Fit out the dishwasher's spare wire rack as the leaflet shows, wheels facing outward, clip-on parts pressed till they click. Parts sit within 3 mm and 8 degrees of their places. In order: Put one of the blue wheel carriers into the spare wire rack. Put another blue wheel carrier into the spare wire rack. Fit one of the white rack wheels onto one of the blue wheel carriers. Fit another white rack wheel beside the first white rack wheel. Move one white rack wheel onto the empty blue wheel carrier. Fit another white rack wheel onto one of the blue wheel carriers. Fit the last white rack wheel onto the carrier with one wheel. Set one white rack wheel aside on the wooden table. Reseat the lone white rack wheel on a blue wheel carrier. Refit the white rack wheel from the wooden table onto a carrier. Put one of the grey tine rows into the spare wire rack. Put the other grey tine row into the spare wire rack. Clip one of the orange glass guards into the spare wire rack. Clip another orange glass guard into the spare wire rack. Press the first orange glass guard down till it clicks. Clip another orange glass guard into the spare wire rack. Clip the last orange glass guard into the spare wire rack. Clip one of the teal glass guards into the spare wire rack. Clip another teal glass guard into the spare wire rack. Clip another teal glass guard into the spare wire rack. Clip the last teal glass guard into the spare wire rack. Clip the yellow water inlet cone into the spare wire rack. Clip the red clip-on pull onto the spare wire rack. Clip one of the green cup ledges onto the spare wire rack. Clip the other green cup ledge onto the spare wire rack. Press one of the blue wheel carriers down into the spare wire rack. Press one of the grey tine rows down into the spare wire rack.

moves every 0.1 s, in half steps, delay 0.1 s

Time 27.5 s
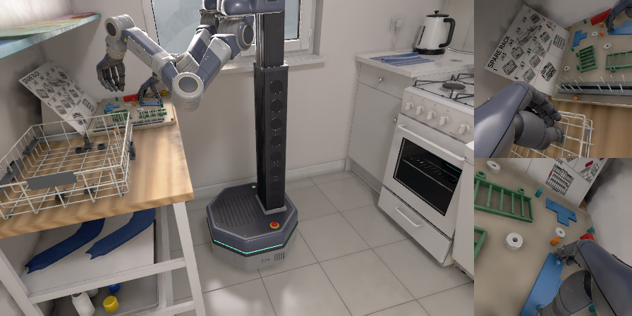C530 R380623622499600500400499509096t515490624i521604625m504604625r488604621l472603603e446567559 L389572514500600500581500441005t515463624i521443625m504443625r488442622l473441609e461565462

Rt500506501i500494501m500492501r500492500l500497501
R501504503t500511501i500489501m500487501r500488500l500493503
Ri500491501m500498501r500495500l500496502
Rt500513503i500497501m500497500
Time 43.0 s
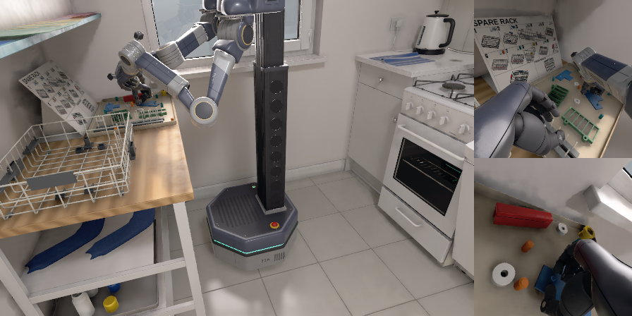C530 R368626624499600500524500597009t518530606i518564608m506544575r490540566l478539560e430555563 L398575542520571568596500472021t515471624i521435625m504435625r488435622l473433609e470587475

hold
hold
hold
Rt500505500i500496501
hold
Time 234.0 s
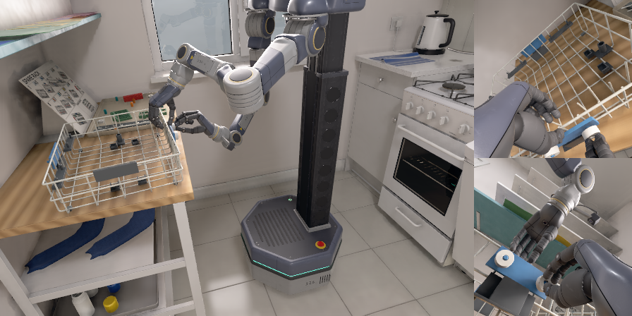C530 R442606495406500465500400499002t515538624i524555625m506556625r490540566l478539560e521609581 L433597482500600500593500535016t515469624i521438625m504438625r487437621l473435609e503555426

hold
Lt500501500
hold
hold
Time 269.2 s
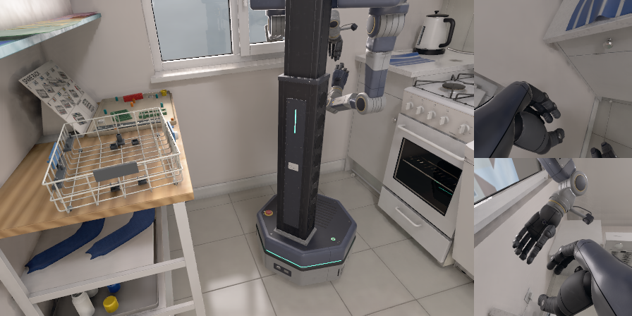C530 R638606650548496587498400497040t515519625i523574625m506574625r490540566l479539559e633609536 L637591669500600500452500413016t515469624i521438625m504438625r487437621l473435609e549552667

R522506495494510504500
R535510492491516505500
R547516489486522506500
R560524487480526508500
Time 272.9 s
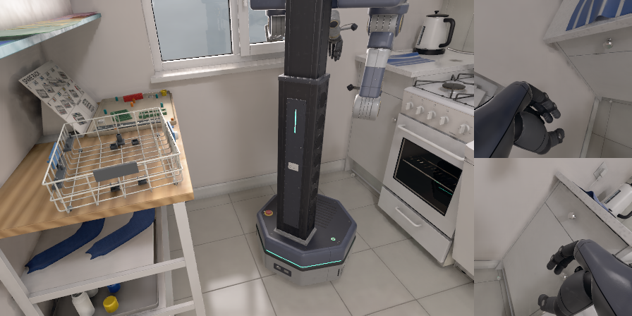C530 R667643615515594531542466584040t515519625i523574625m506574625r490540566l479539559e617603506 L637591669500600500452500413016t515469624i521438625m504438625r487437621l473435609e549552667

L507500495499502497500
L513500491496506494500e500518496
L519500489496508489500e502530492
L527500486495508487500e503536488
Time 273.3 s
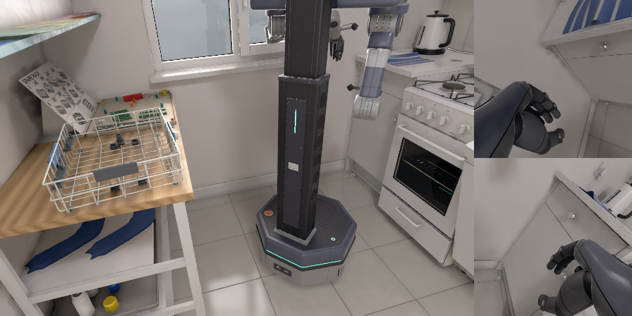C530 R667643615515594531542466584040t515519625i523574625m506574625r490540566l479539559e617603506 L639591667503600499449500414016t515469624i521438625m504438625r487437621l473435609e549554667

L533500483494510484500e505542485
L537498482496512480500e505550480
L539498483495514478500e503558475
L539496483494514475500e504564469
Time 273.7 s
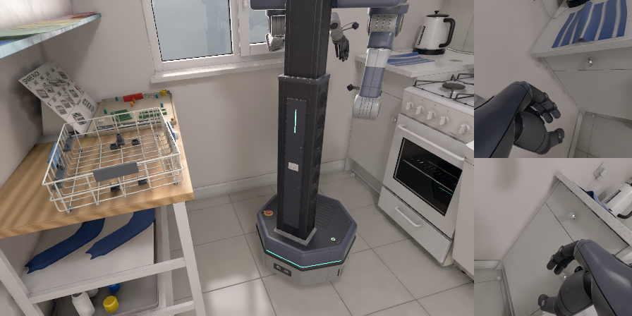C530 R667643615515594531542466584040t515519625i523574625m506574625r490540566l479539559e617603506 L647591664516599494442504418016t515469624i521438625m504438625r487437621l473435609e550563664

L540496486495512473500e505568462
L537494491498508472500e504570455
L533496496499506471500e503572448
L526500501500504471500e501574438
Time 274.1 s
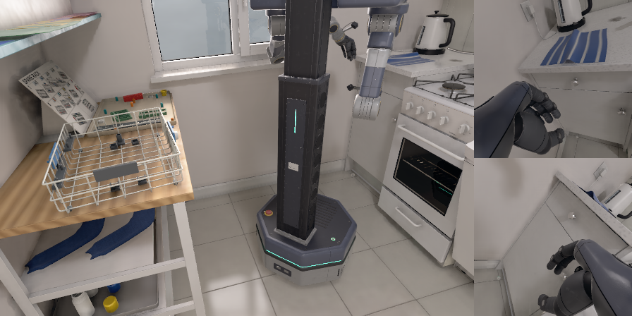C530 R667643615515594531542466584040t515519625i523574625m506574625r490540566l479539559e617603506 L657590662534593489438514423016t515469624i521438625m504438625r487437621l473435609e551577656

L517504510502502472500e500574431
L509510518504498473500e497570423
L500520522507494477500e496566416
L490530526508490479500e494560411
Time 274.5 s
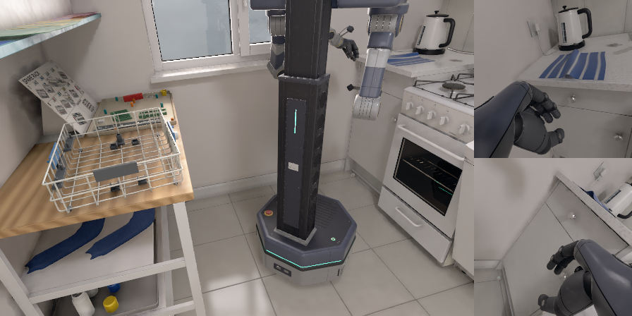C530 R667643615515594531542466584040t515519625i523574625m506574625r490540566l479539559e617603506 L661591665552585490441527424016t515469624i521438625m504438625r487437621l473435609e551593641

L478542527510488485500e491554404
L466552528510484489500e490546402
L457562526512482494500e489536399
L448570521513482500500e486528400
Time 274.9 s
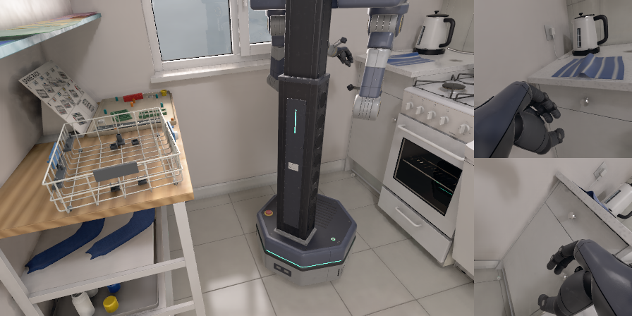C530 R667643615515594531542466584040t515519625i523574625m506574625r490540566l479539559e617603506 L656601672561579502453538421016t515469624i521438625m504438625r487437621l473435609e549604621

L439578515513484504500e483520401
L431584509514484509500e482514403
L426586502514484513500
L423586494512486517500
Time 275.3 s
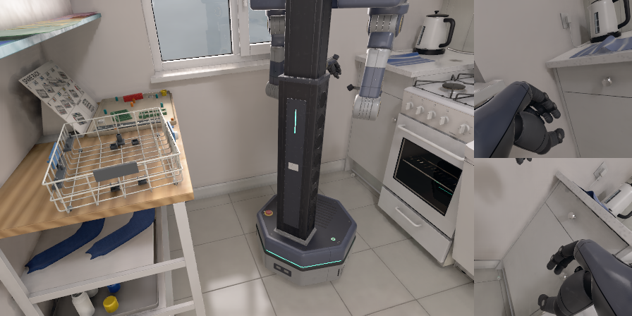C530 R667643615515594531542466584040t515519625i523574625m506574625r490540566l479539559e617603506 L642619675556581517461545420016t515469624i521438625m504438625r487437621l473435609e545609599

L420582486511488519500
L421578480512490521500e481488424
L424572474509492522500
R498500499 L429564472507496521500
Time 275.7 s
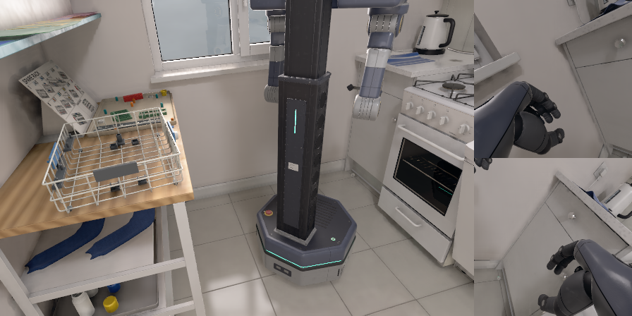C530 R667643615515594531542466584040t515519625i523574625m506574625r490540566l479539559e617603506 L624637673542586529461546420016t515469624i521438625m504438625r487437621l473435609e542608580

L433554474507496521500
L442546472507498519500
L450538474506498516500
L459530478505498513500
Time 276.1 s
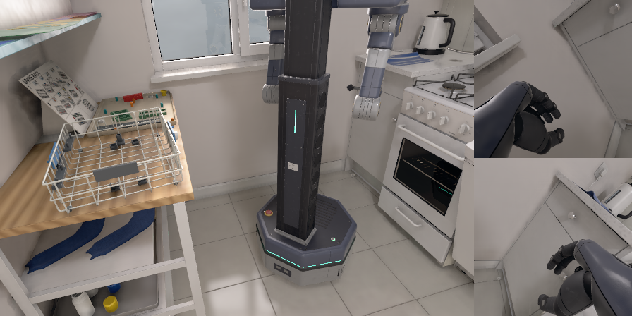C530 R667643615515594531542466584040t515519625i523574625m506574625r490540566l479539559e617603506 L610648667528590534456544422016t515469624i521438625m504438625r487437621l473435609e538604568

L468520484502500510500
L478512490501500507500
L492506494
L496502498
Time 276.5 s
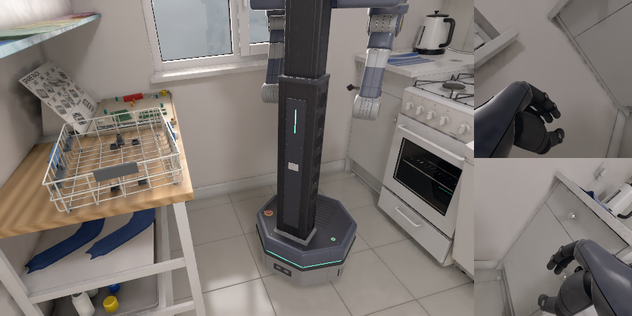C530 R667643615515594531542466584040t515519625i523574625m506574625r490540566l479539559e617603506 L604652664522591536453542422016t515469624i521438625m504438625r487437621l473435609e537602563

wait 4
L500498500
hold
L500498500
hold
hold
R498500499 L500502500
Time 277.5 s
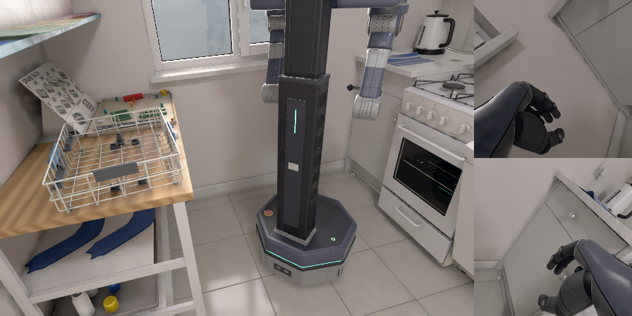C530 R667643615515594531542466584040t515519625i523574625m506574625r490540566l479539559e617603506 L604653664522591536453542422016t515469624i521438625m504438625r487437621l473435609e537602563

R498508499e497508501 L500508500e497508501
R501518498e497518501 L498518499e497518501
R501526498e500528500 L499526497e498528499
R498534499e501536498 L499534497e500536500
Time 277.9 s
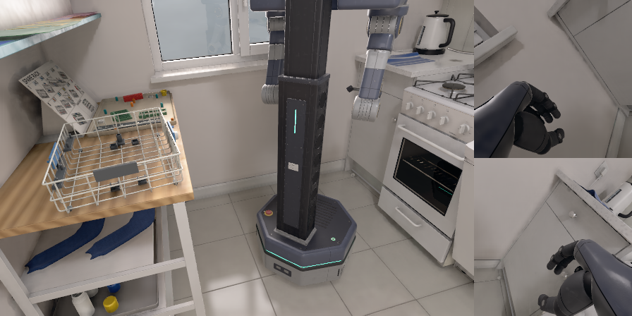C530 R667645615515594531542466584040t515519625i523574625m506574625r490540566l479539559e616605507 L604655664522591536453542422016t515469624i521438625m504438625r487437621l473435609e537604563

R498542499e500540500 L498542499e500542500
R498550499e500542500 L498550499e502542501
R498548499e500540500 L500548500e502542501
R500542500e500540500 L500542500e502542501
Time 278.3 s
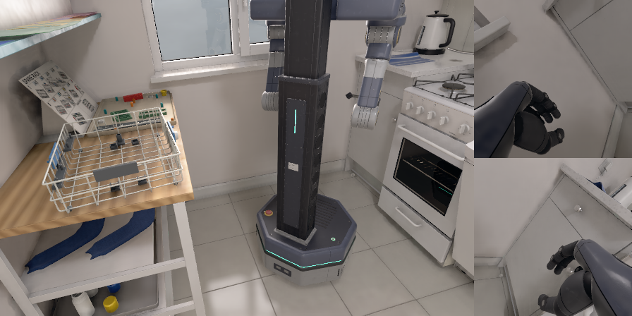C530 R667654615515594531542466584040t515519625i523574625m506574625r490540566l479539559e616613507 L604664664522591536453542422016t515469624i521438625m504438625r487437621l473435609e537612563

R500538500e500540500 L500538500e500540500
R500538500e500540500 L499540497e500540500
R498538499e498540499 L499538497e498540499
R499540497e498540499 L498538499e500540500
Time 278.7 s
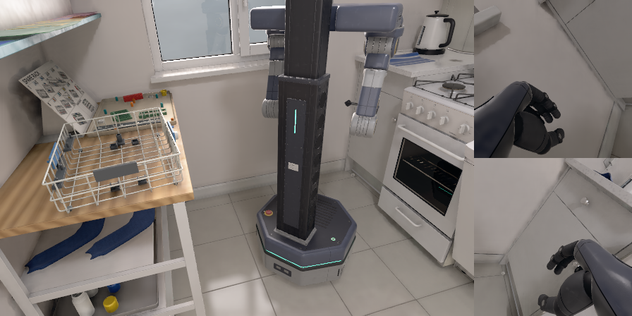C530 R667664615515594531542466584040t515519625i523574625m506574625r490540566l479539559e617622507 L604673664522591536453542422016t515469624i521438625m504438625r487437621l473435609e537621564

R499538497e501540498 L500538500e500540500
R498540499e501540498 L500540500e500540500
R500538500e500540500 L500538500e500540500
R500538500e500540500 L498536499e500540500
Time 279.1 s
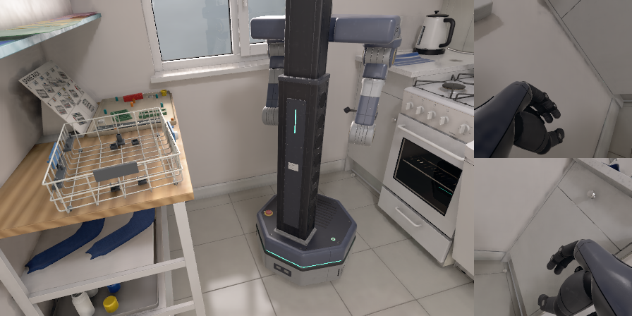C530 R667672615515594531542466584040t515519625i523574625m506574625r490540566l479539559e617631506 L604682664522591536453542422016t515469624i521438625m504438625r487437621l473435609e537630564

R500540500e500540500 L498540499e500540500
R498538499e498540499 L499540497e500540500
R499538497e498540499 L500540500e500540500
R499538497e500540500 L501538498e500540500
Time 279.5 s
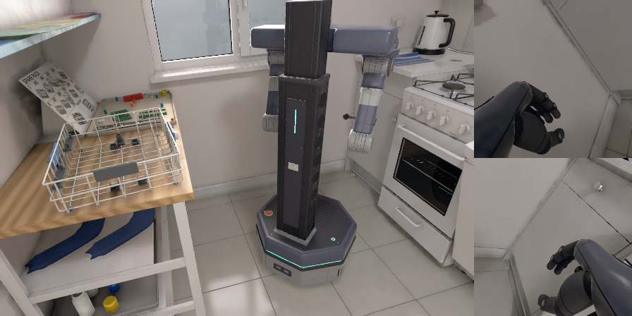C530 R667681615515594531542466584040t515519625i523574625m506574625r490540566l479539559e616640507 L604691664522591536453542422016t515469624i521438625m504438625r487437621l473435609e537639564

R500538500e500540500 L500536500e500540500
R500538500e500540500 L498538499e500540500
R498540499e500540500 L498540499e500540500
R498540499e501540498 L499540497e500540500
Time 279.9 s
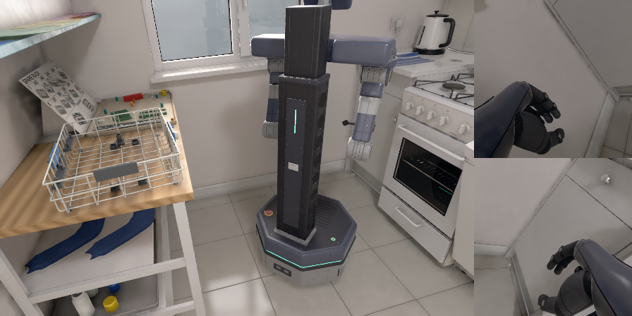C530 R667690615515594531542466584040t515519625i523574625m506574625r490540566l479539559e616648507 L604700664522591536453542422016t515469624i521438625m504438625r487437621l473435609e537647564

R498538499e500540500 L500538500e500540500
R500538500e500540500 L500538500e500540500
R500538500e500540500 L500538500e500540500
R500534500e500540500 L498534499e498540499
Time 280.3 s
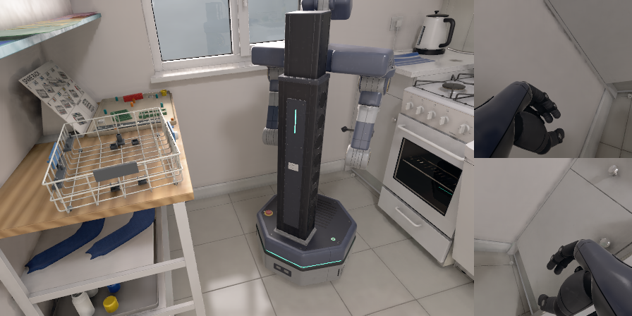C530 R667699615515594531542466584040t515519625i523574625m506574625r490540566l479539559e616657507 L604709664522591536453542422016t515469624i521438625m504438625r487437621l473435609e537656564

R501526498e498540499 L498526499e496540498
R499518497e498528499 L498518499e498528499
R498508499e501512498 Le500512500
L500502500
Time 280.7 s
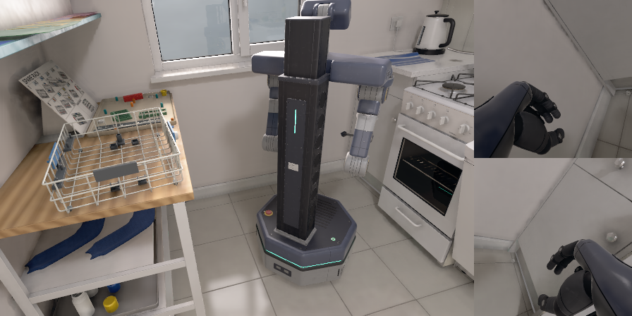C530 R667705615515594531542466584040t515519625i523574625m506574625r490540566l479539559e616665507 L604715664522591536453542422016t515469624i521438625m504438625r487437621l473435609e537664563

hold
hold
hold
R501504498 L499504497
R501512498e498512499 L499512497e500512500
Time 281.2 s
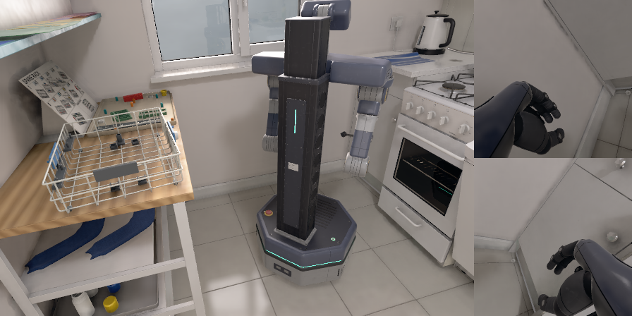C530 R667705615515594531542466584040t515519625i523574625m506574625r490540566l479539559e617665507 L604715664522591536453542422016t515469624i521438625m504438625r487437621l473435609e537664563

R498522499e498524499 L500522500e500526500
R498532499e498536499 L500532500e500536500
R500540500e500540500 L500540500e500540500
R500550500e500542500 L498550499e502542501
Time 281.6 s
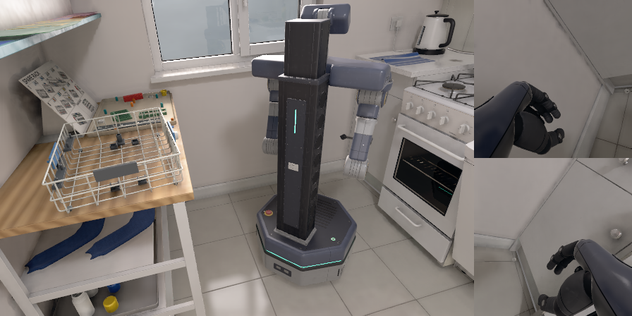C530 R667710615515594531542466584040t515519625i523574625m506574625r490540566l479539559e616670507 L604720664522591536453542422016t515469624i521438625m504438625r487437621l473435609e537669563

R498552499e500540500 L500550500e502542501
R498544499e500540500 L500544500e502542501
R500540500e500540500 L500540500e500540500
R500540500e500540500 L499540497e500540500
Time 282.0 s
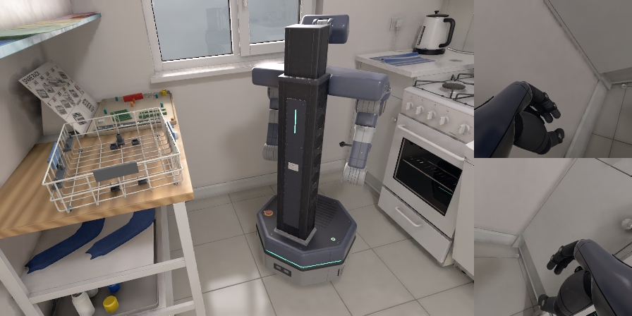C530 R667721615515594531542466584040t515519625i523574625m506574625r490540566l479539559e616679507 L604730664522591536453542422016t515469624i521438625m504438625r487437621l473435609e537678564

R500538500e500540500 L501538498e498540499
R498538499e501540498 L500538500e500540500
R498538499e501540498 L500538500e500540500
R501540498e498540499 L498540499e500540500
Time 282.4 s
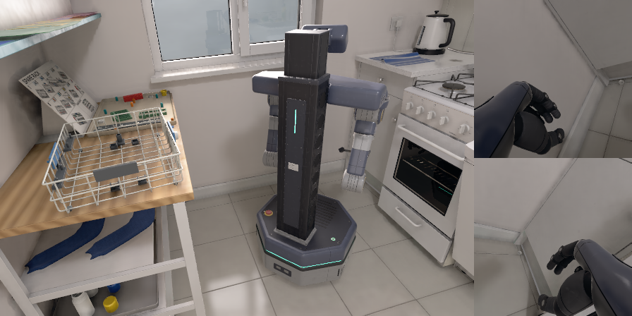C530 R667729615515594531542466584040t515519625i523574625m506574625r490540566l479539559e617688507 L604739664522591536453542422016t515469624i521438625m504438625r487437621l473435609e537687564

R501538498e498540499 L498538499e500540500
R500540500e500540500 L500538500e500540500
R500540500e500540500 L500540500e500540500
R500540500e500540500 L500540500e500540500
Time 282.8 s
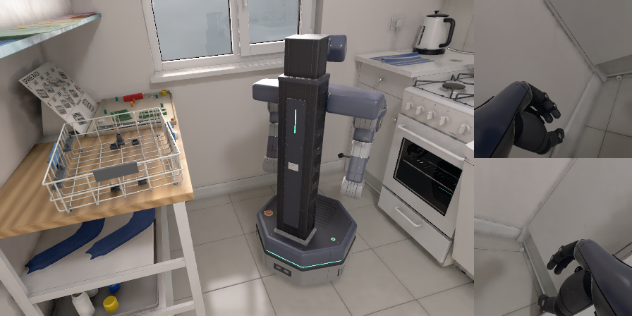C530 R667738615515594531542466584040t515519625i523574625m506574625r490540566l479539559e616697507 L604748664522591536453542422016t515469624i521438625m504438625r487437621l473435609e537696564

R498538499e500540500 L500538500e500540500
R498536499e500540500 L500536500e500540500
R500538500e500540500 L498540499e500540500
R500540500e500540500 L499540497e500540500
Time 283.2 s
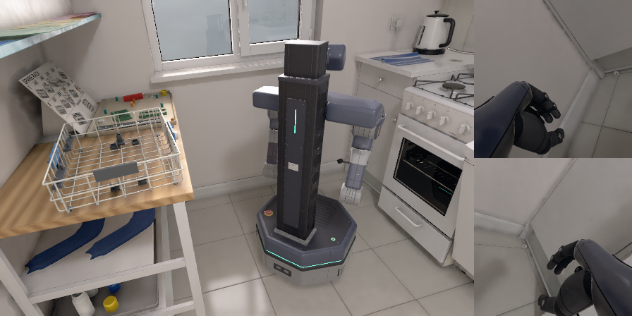C530 R667747615515594531542466584040t515519625i523574625m506574625r490540566l479539559e616705507 L604757664522591536453542422016t515469624i521438625m504438625r487437621l473435609e537704564

R500538500e500540500 L501538498e500540500
R498534499e500540500 L500534500e500540500
R498528499e498540499 L500528500e498540499
R500518500e500528500 L500518500e498528499
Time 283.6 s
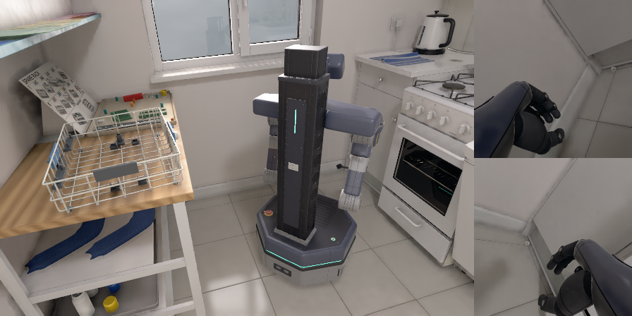C530 R667755615515594531542466584040t515519625i523574625m506574625r490540566l479539559e616714507 L604765664522591536453542422016t515469624i521438625m504438625r487437621l473435609e537713563

Re500512500 Le500512500
R500500500
hold
hold
B501500499
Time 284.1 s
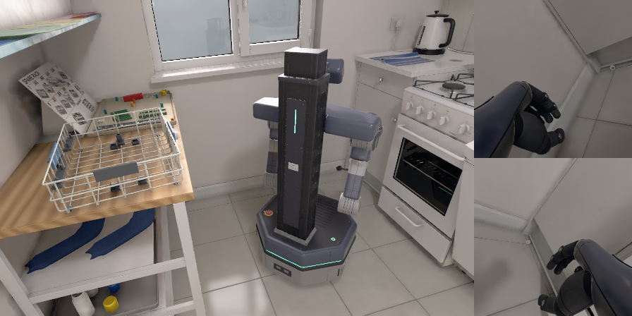C530 R667757615515594531542466584040t515519625i523574625m506574625r490540566l479539559e616718507 L604767664522591536453542422016t515469624i521438625m504438625r487437621l473435609e537717563

B506504492
B515512479
B526520464
B536526452
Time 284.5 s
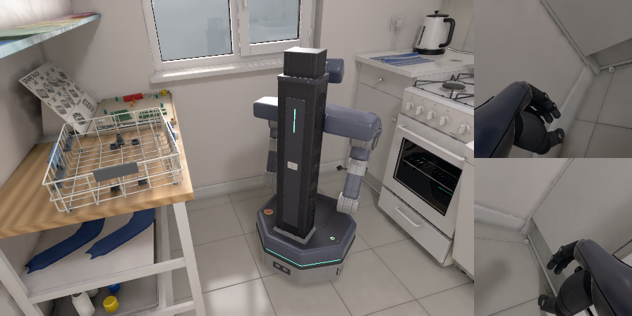C530 R669757616516594531544466583040t515519625i523574625m506574625r490540566l479539559e615718509 L607767667523590536451543424016t515469624i521438625m504438625r487437621l473435609e537717568

B543531442
B548534436
B550536433
B550535434
